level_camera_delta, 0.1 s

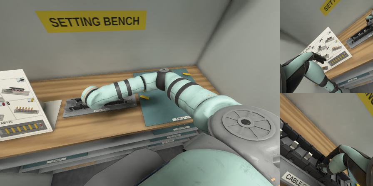R -178 494 344, -2 100 9, -6 -9 99, 0, tips 14 30 104, 14 47 106, 6 38 53. L -435 276 6, 0 100 -1, 49 -1 -87, 81, tips 13 10 103, 18 -89 104, 3 -90 105. Base. Head -29 47. Camera 540, 4 78 62, 100 -4 0

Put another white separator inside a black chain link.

R500490499500500500501t500500500i500501500m500500502 L500500500 B500500500
